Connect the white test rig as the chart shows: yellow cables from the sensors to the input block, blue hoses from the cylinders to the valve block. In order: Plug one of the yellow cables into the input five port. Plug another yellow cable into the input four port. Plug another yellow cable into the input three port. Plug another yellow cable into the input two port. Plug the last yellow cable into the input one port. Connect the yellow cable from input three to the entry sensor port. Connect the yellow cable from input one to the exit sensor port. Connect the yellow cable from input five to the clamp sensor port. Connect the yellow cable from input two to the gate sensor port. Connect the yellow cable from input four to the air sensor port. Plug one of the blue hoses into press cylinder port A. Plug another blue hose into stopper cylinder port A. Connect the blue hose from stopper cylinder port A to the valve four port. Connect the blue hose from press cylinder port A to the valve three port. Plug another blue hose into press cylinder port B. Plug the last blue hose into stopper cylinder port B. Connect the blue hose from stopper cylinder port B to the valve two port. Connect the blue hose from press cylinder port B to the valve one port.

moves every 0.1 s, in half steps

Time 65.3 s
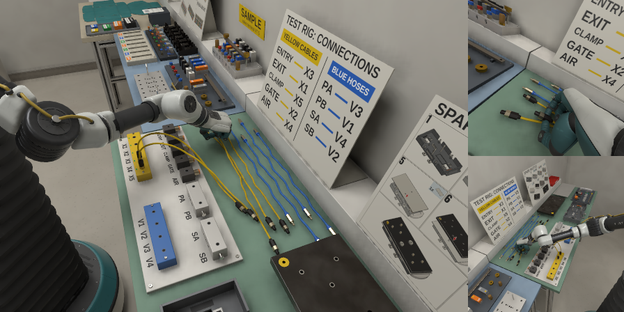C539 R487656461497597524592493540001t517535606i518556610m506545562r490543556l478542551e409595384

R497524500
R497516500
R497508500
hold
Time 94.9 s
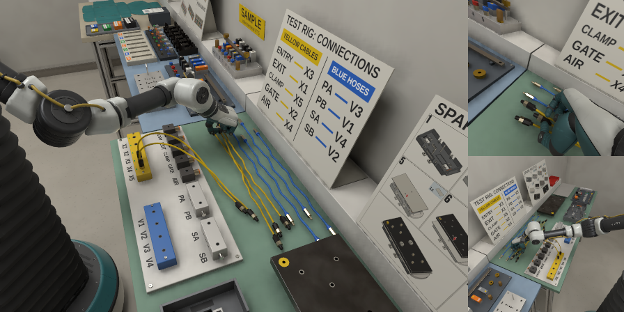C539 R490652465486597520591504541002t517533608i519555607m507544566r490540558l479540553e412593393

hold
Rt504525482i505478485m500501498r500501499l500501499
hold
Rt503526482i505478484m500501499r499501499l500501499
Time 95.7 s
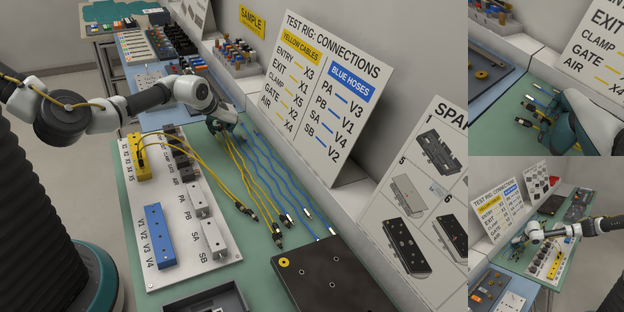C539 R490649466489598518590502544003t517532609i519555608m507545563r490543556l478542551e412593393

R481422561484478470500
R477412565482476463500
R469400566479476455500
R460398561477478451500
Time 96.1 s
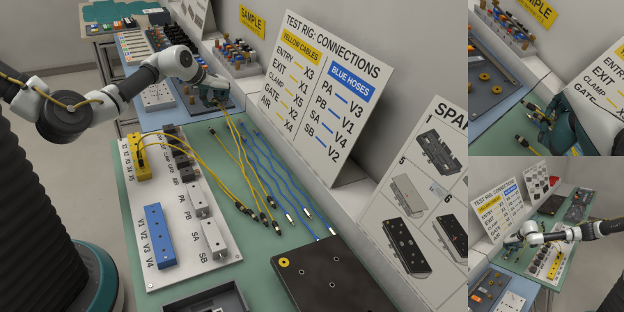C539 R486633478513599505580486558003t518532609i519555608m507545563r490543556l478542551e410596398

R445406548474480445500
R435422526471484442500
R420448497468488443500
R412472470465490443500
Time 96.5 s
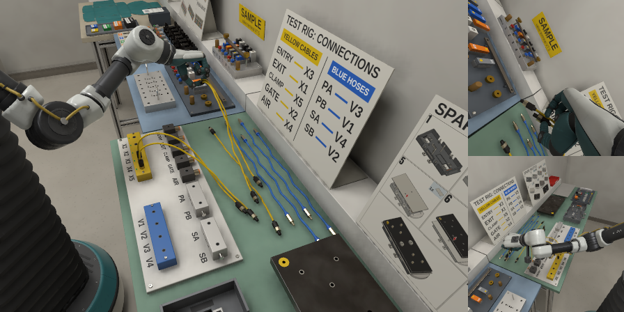C539 R475619481549586489566471570003t518532609i519555608m507545563r490543556l478542551e400604403

R406498444462492446500
R403514426461494450500
R404528416460496457500
R409534413461494463500
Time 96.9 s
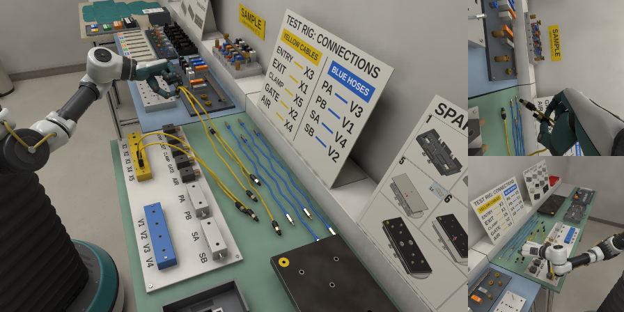C539 R458620467574562473553471579003t518532609i519555608m507545563r490543556l478542551e382614391

R416540411460494470500
R419542410460492473500
R420546409459492477500
R423544414460490479500
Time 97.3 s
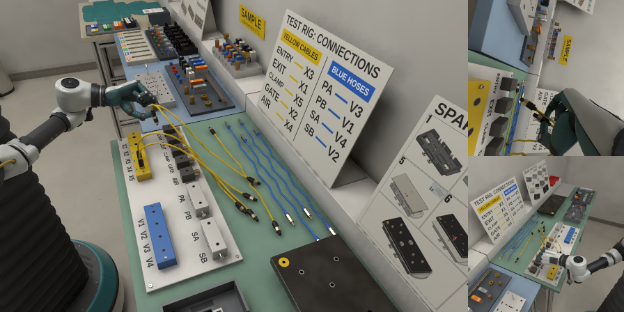C539 R443627449585539464545484588003t518532609i519555608m507545563r490543556l478542551e366614374

R429540420462490483500
R439536430465490485500
R457538452475492492500
R474542475486496495500
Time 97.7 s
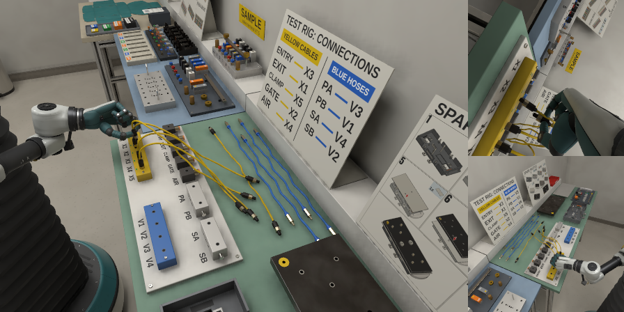C539 R433634437590524463538498592003t518532609i519555608m507545563r490543556l478542551e355609360

R490536494
R497530500
R500514503
hold
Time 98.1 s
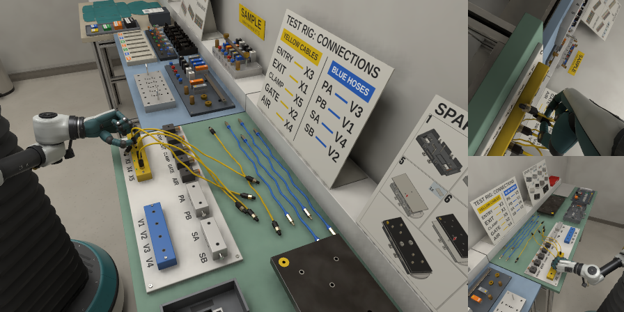C539 R432639436590523463538500592003t518532609i519555608m507545563r490543556l478542551e353609360

R499498502
hold
hold
hold
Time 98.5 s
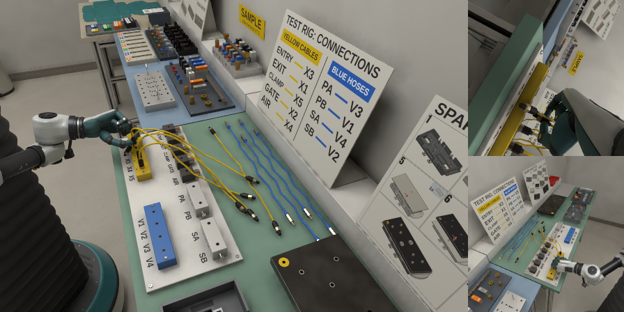C539 R432639436590523463539500592003t518532609i519555608m507545563r490543556l478542551e353609360

hold
hold
R500498506
hold
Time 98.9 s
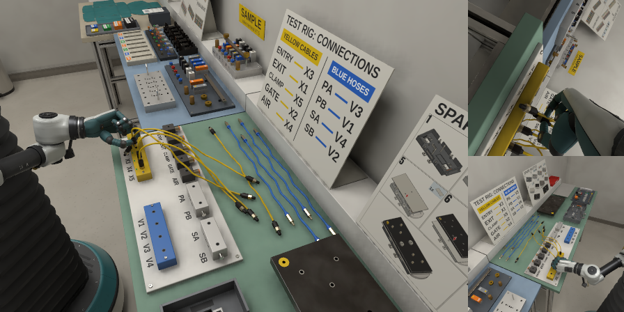C539 R432639436590523463538500592003t518532609i519555608m507545563r490543556l478542551e353609360

hold
hold
hold
hold
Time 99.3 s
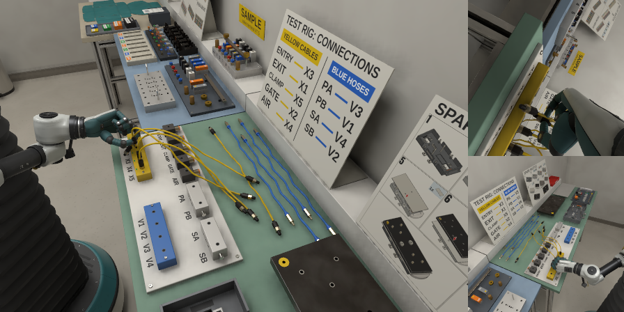C539 R432639436590523463539500592003t518532609i519555608m507545563r490543556l478542551e353609360

hold
hold
R502502504490500505500
R503506505482498508500
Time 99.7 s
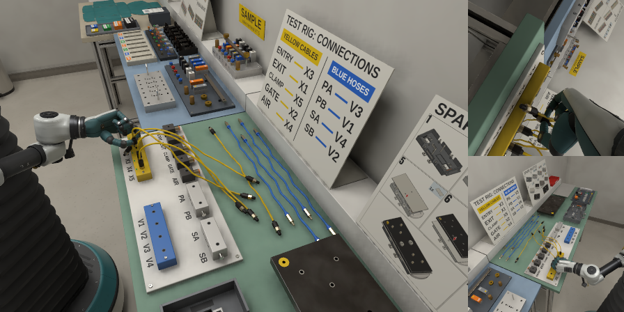C539 R433640437589524462538504592003t518532609i519555608m507545563r490543556l478542551e353609361

R503510505
R502510504493500502500
R500510503
R500508503
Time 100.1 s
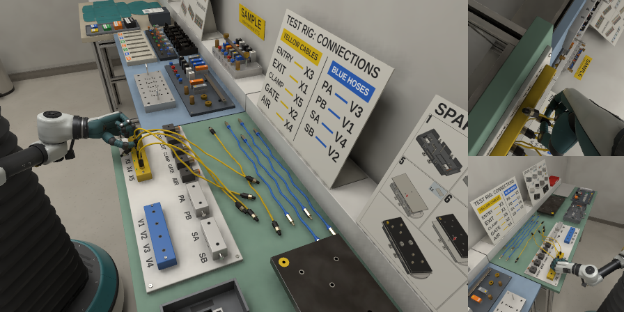C539 R433642437589523461538509592003t518532609i519555608m507545563r490543556l478542551e353610362

R499506502
R499506502
R499506502
R500504503
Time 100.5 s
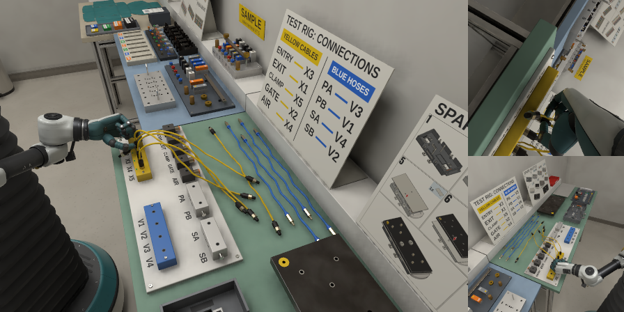C539 R433644437589523461538509592003t518532609i519555608m507545563r490543556l478542551e353610362

R500504503
R502504501
hold
hold
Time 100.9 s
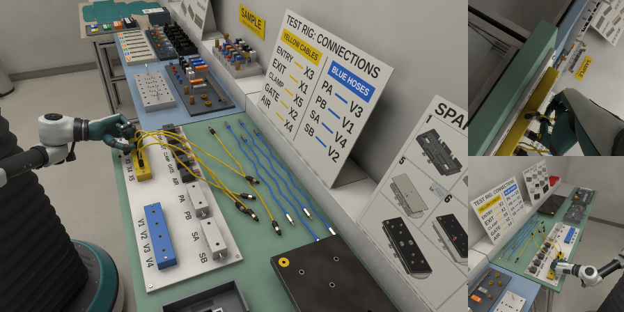C539 R433644437589523461538509592003t518532609i519555608m507545563r490543556l478542551e353610363

hold
R500504500
R500508500
R498510499
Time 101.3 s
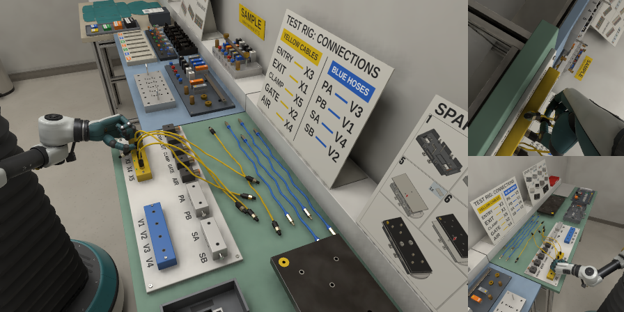C539 R433644437589523461538508592003t518532609i519555608m507545563r490543556l478542551e353610363

R498514499
R500516497
R501520496
R500522494
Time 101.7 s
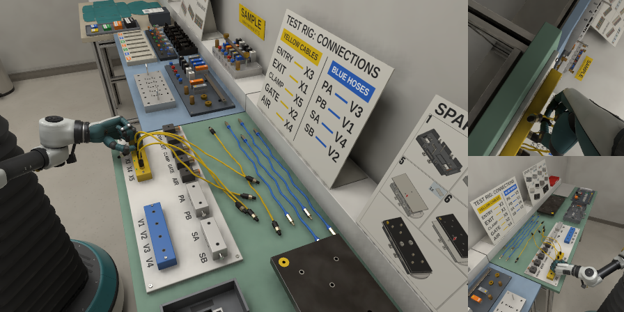C539 R433646437589523461538508592003t517532609i519555608m507545563r490543556l478542551e353611363

R500520494
R501522493
R501522493
R501522493
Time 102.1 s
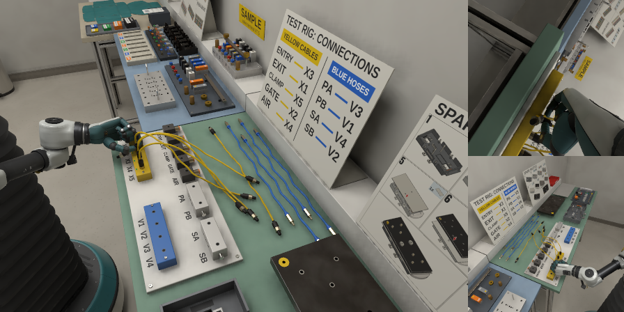C539 R433647437589523462538507592003t515533609i519556609m507545563r490543556l478542551e354611363

hold
hold
hold
hold
R501514496t506526482
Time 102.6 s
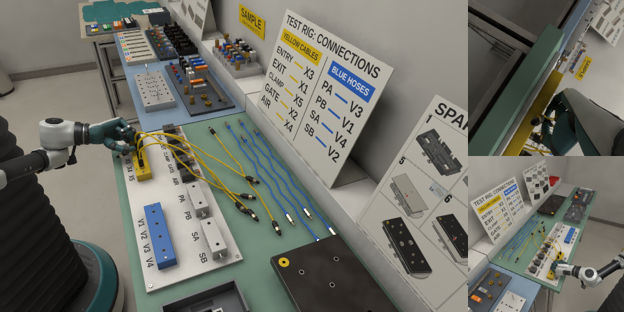C539 R433647437589523462538507592003t515533609i519556609m507545563r490543556l478542551e354611363

R501506498t505519487i504484489m500499503r500499502l500499501
R502500501t504507495i501498496m500500506r500498506l501499503
R500494506t503498498i499507499m500497507r500499506l501498507
R498492506t503497499i499509500m500499508r500499504
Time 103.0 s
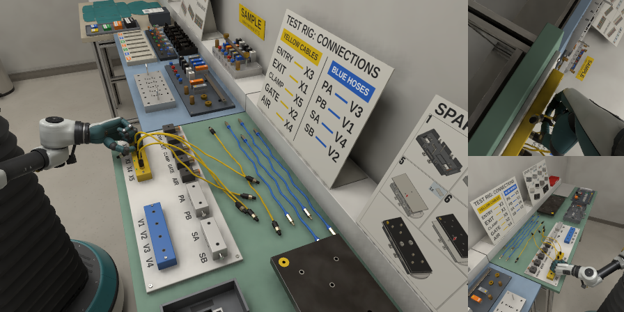C539 R433646437589524461538509592004t517532607i518559607m507543570r490542562l479540556e353611363

R494492510t502496499i498509501r500500502
R486486509i499504500m500500502r500500502l500500502
R481480510i500500499m499500501r500500502l500500502
R475470510t500500499i500498500r500500502
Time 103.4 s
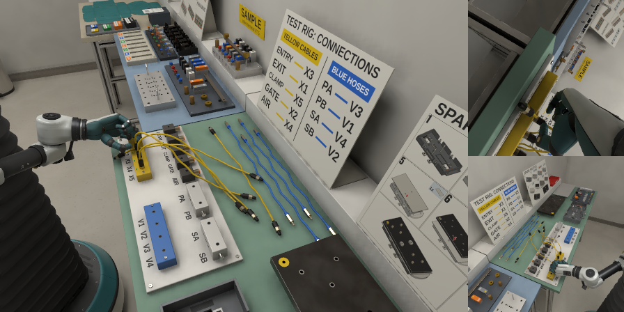C539 R430644438589523461538509592010t518529606i518565607m506543574r490541564l479539559e351611364

R471464512t500501500
R468462515r500499501
R471464515r500499501
R478470513
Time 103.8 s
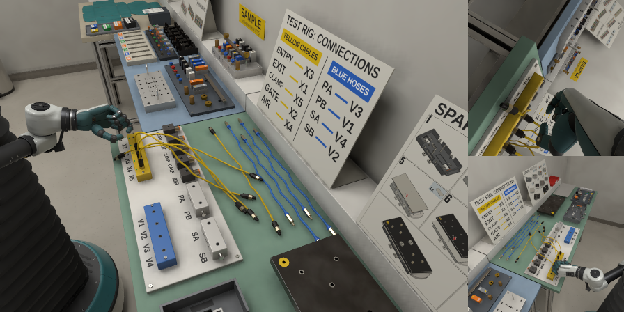C539 R425637441589524461538509592009t518529606i518564608m506543574r490540566l479539560e343612366

R486480509
hold
hold
hold
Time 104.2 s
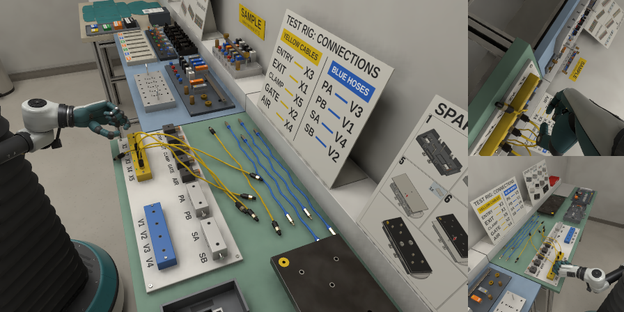C539 R424636441589523461538509592009t518530606i518564608m506543574r490540566l479539560e341612367

R493504499506490511500
R490510494514482523500
R486518488521472537500
R483520486524468545500
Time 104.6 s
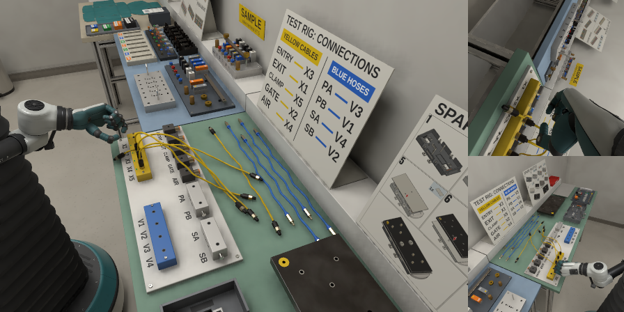C539 R422639440588542476524504597009t518530606i518564608m506543574r490540566l479539560e343608359

R482524484523466552500
R482524487519466554500
R485524490512470553500
R485520492505476549500
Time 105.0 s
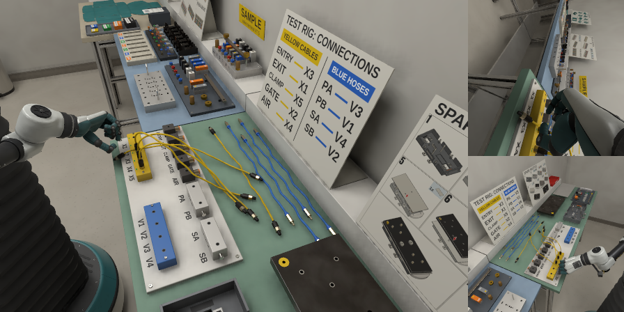C539 R418645438570571500503497600009t518530606i518564608m506543574r490540566l479539560e363593341

R487518497497482543500
R489514498495486536500
R492510501495492524500
R494504500497496516500
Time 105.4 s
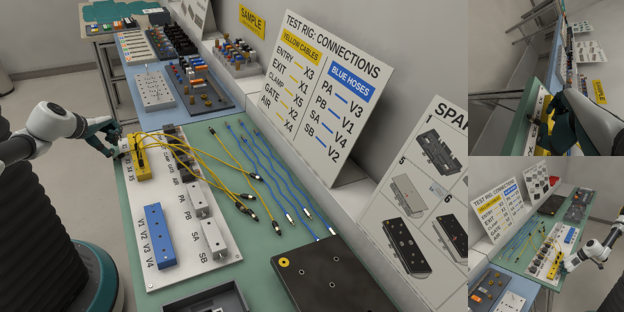C539 R416649437553585503494500600009t518530606i518564608m506543574r490540566l479539560e385578338

R495502503
hold
hold
hold
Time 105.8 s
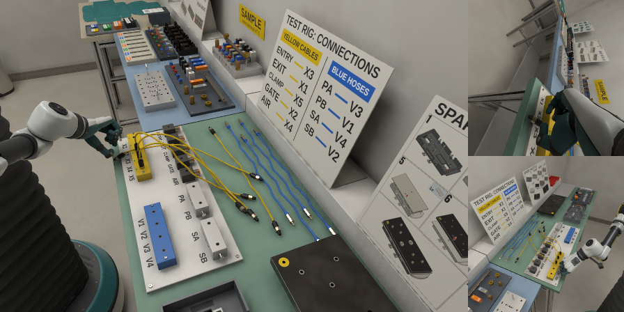C539 R416649437551586503494500600009t518530606i518564608m506543574r490540566l479539560e388577338

R499498504
hold
hold
R505508504498500506500
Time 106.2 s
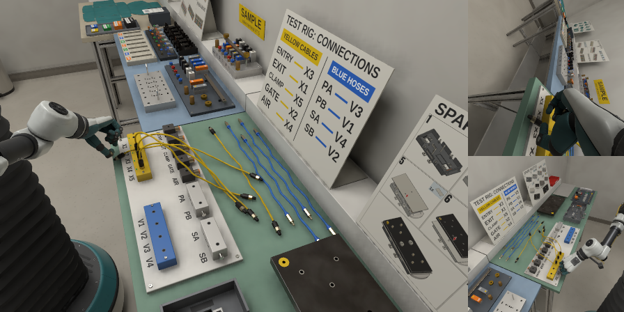C539 R416649437551586503494500600009t518530606i518564608m506543574r490540566l479539560e388576338

R510516504497500513500
R516522506498500517500
R517522505498502517500
R513520503
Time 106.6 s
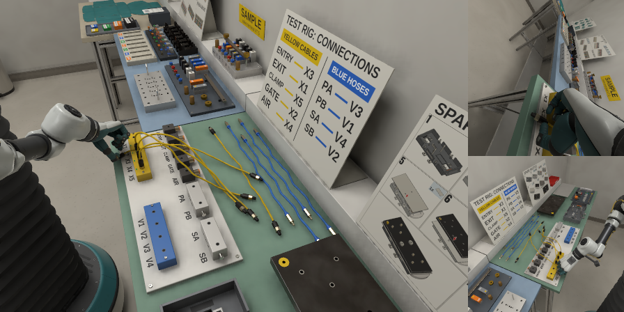C539 R419653437541591502495500600009t518530606i518564608m506543574r490540566l479539560e396573341

R507518504
R505514504
R502510504
hold
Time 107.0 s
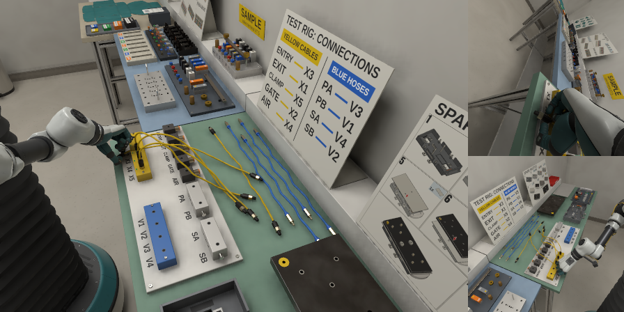C539 R420656437541591502495501600009t518530606i518564608m506543574r490540566l479539560e393577342

hold
hold
R499500504t500505500i501495500
R499500504
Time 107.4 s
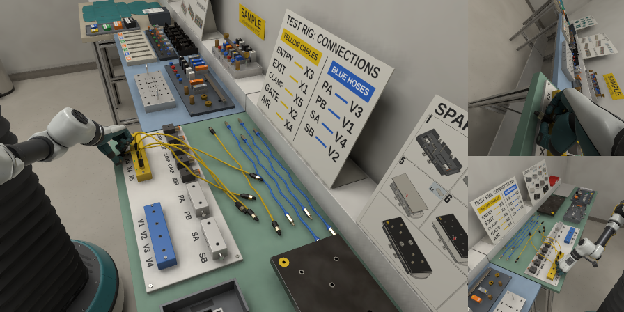C539 R420656437541591502495500600005t518532607i518562608m506543574r490540566l479539560e392577342

Ri501495500
Ri500495500
Rt500501498i501496497
Rt501510493i502488492m501500498r500500498l500500498
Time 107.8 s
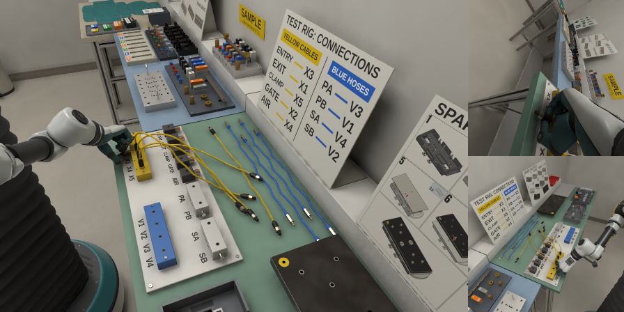C539 R420656437541591502495500600002t518533606i519558607m506543574r490540566l479539560e392578342

Rt502519488i504482487m501500497r500500497
Rt502520488i504482488m500500497r500500497l501500497
R497494503t502520489i504481488m500500497r500500497
R495488503500500497500m500500497r500500497l501501497
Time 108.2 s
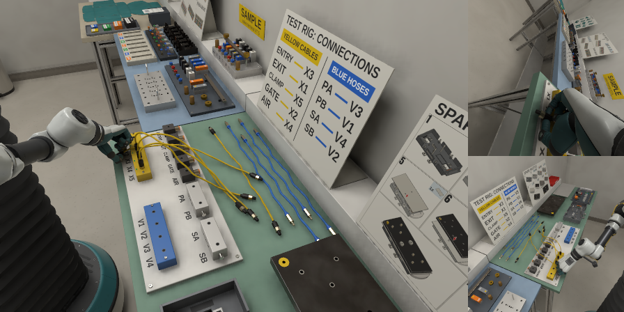C539 R420656437541591502495500600000t517536604i519557607m506543570r490540562l479539556e392577342

R490478502500500494500t503519490m500500497r500500497
R489470504501500490500m500500497r500500497l500500498
R489468504501500487500m500500497r500501497l500500498
R489468504501500487500
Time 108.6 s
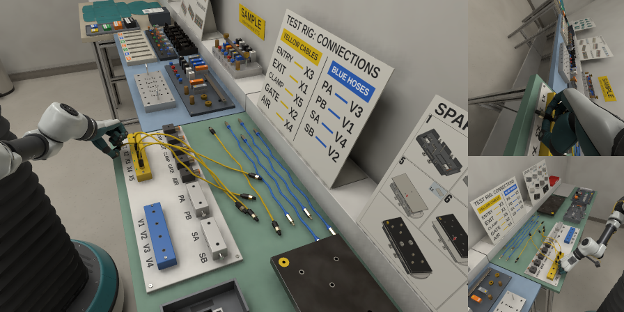C539 R419651437547588502495500600000t517536604i519557607m507543566r490541558l479540553e394574341

R489476504499500492500i504480487m500501497r500501498l500501498
R492484503500500494500
R496492505
Rm500501499r499501499l500501499
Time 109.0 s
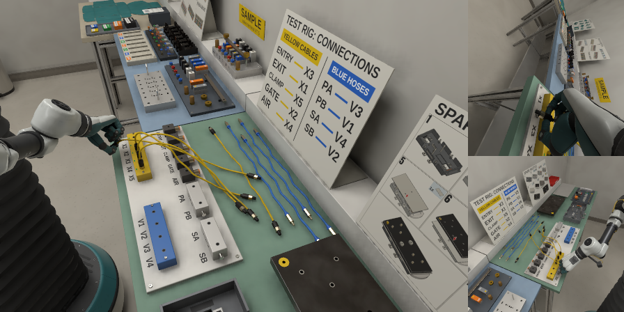C539 R418648437550587502495500600000t517536604i519557607m507544563r490541557l479541552e395572340

hold
hold
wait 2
R496500505
hold
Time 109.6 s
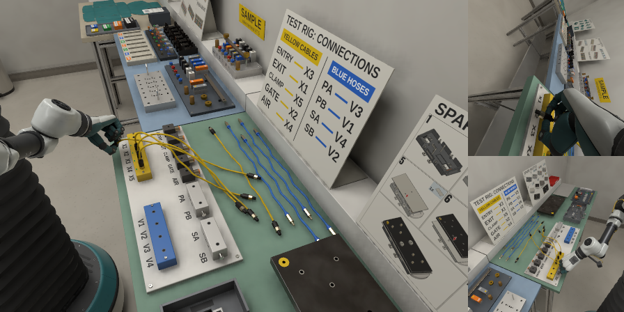C539 R418648437550587502495501600000t517536604i519557607m506545563r490542556l478542551e395572340

R496500505
hold
hold
R503510505499500504500
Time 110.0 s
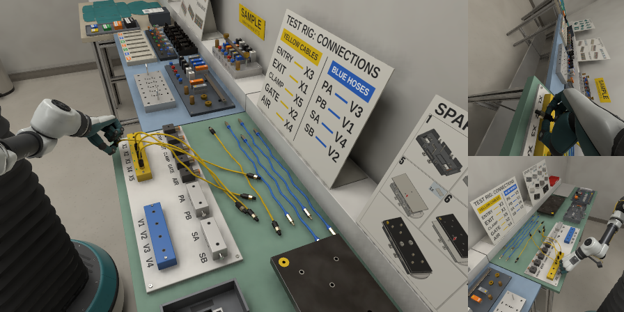C539 R418648437550587502495500600000t517536604i519557607m506545563r490542556l478542551e394573340

R507524504501500508500
R510532504501500511500
R510534504499500513500
R509528505499500510500
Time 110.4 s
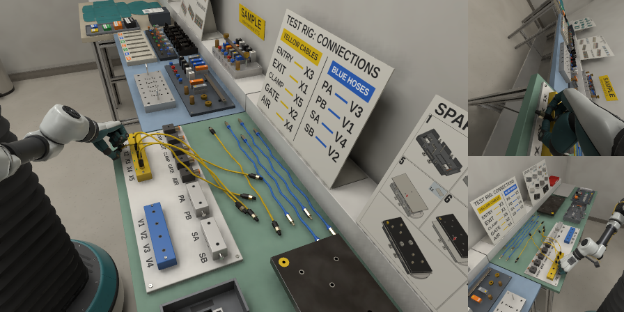C539 R419654437544590502495500600000t517536604i519557607m506545563r490542556l478542551e393576341

R506520505499500507500
hold
Rt504518490r500501500
hold
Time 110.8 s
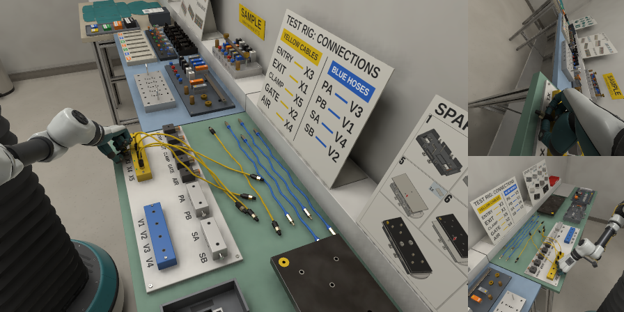C539 R420657437541591502495500600000t518536604i519557607m506545563r490542556l478542551e391578342

hold
Rt502513494i503485491
Rt500504499i501495498
Rt500499500i500501500
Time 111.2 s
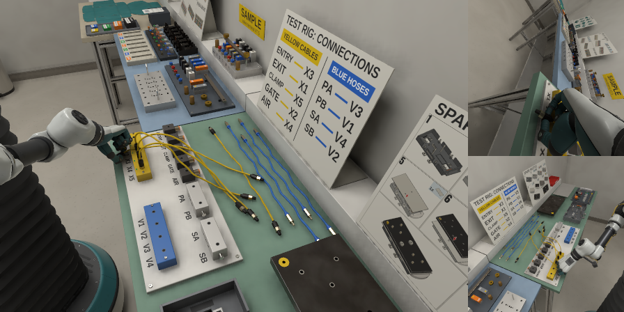C539 R420657437541591502495500600001t519535605i519557608m506545563r490543556l478542551e391578342

Rt500497500i500503500
Rt500496499i500503499
hold
hold
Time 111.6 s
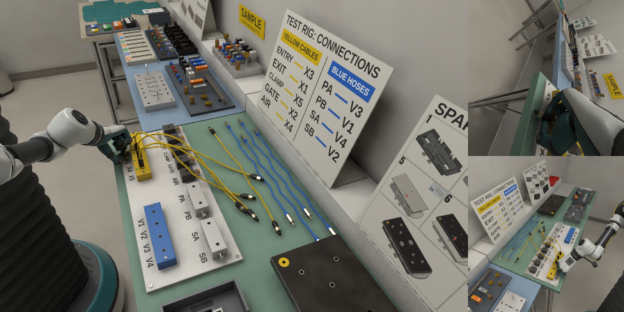C539 R420657437541591502495500600007t518531604i519561607m506545563r490543556l478542551e391578342

Rt499500501i499502500m500499505r500500503l500500502
Rt499500501i499502500m500498507r500500504l500499503
Rt499500501m500498507r500499504l501497504
R497496503t500499501m500500506r500496505l501498505
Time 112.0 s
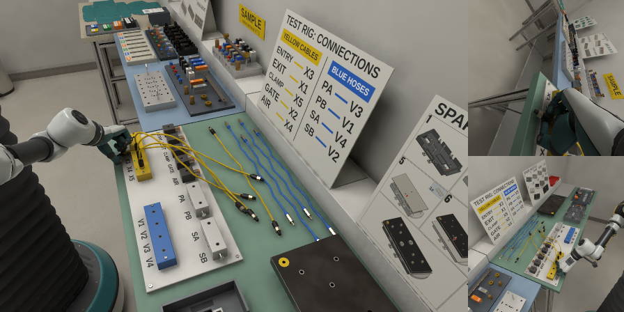C539 R420657437541591502495500600007t518531605i518563607m506543569r490542560l478540554e391578342

Rr500497504l500500503
R497496503m500500502r500499504l500500503
R497496503i500501500m500500502r500500502
hold
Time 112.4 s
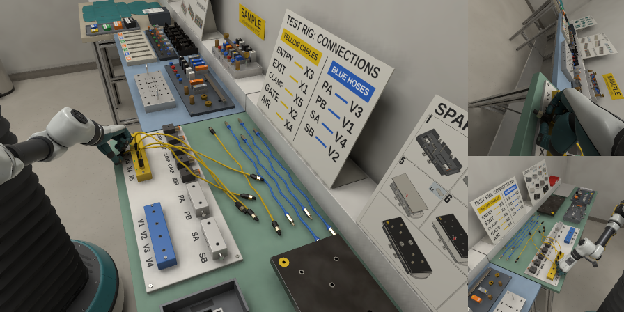C539 R420656437541591502495500600008t518530606i518564607m507543573r490540565l478539558e392577342

Rr500501501l501500501
Rr500501501
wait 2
R495498503t500505500i501495500
R490496502
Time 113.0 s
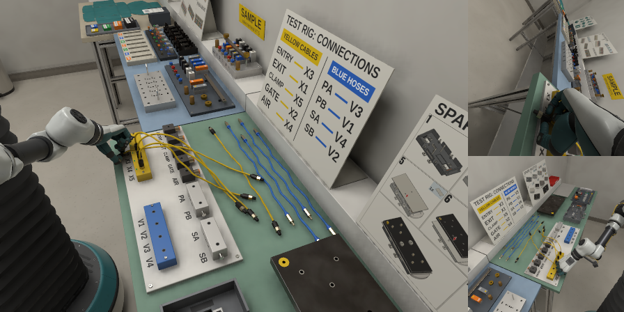C539 R420656437541591502495500600005t518532606i518562608m507543574r490540566l479539559e392577341

hold
Ri500495500
Rt500500499i500497499
Rt501509494i502490494m500500497r500500498l500500498
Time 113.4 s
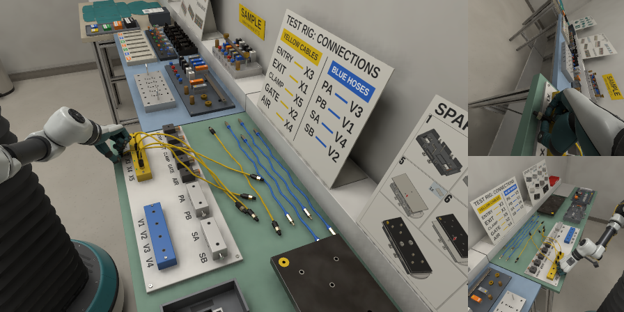C539 R419656437541591502495500600002t518534606i518558608m507543574r490540566l479539559e391577341

Rt502518489i503484489r500500497
Rt503520488i504482487m500500497r500500497l500500497
R496492505t502521488i503480487m500500497r500500497
R493486505500500497500m500500497r500500497l501501498
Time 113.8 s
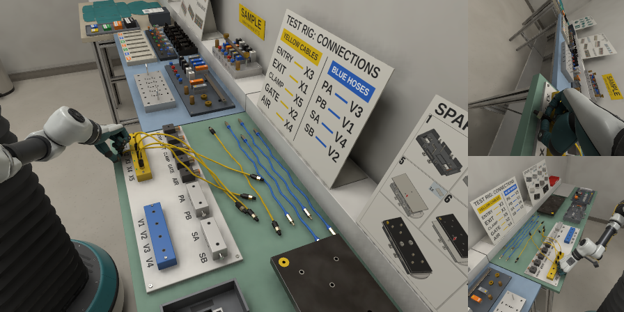C539 R419655437541591502495500600000t518535606i519558608m507543570r490540562l479539556e392577341

R490480502501500493500m500500497r500500497l501501498
R490476502501500490500i504479485m500500497r500500497l501501498
R489474504501500487500t502520486m500500497l500500498
R490474505501500487500m500500497r500501497l500500498
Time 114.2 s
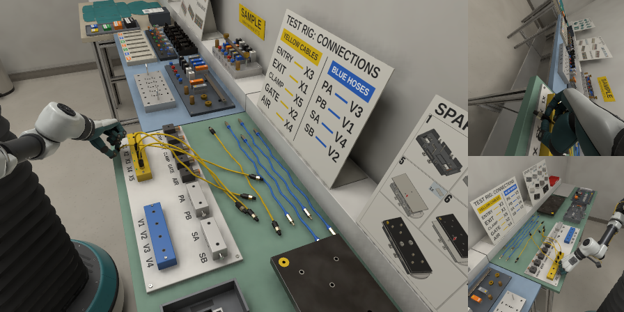C539 R417651437547588502495500600000t518535606i519558608m507543566r490540559l479540553e392575340

R492480503499500492500
R493486502500500494500m500501498l500501498
hold
Rm500501498r499501499
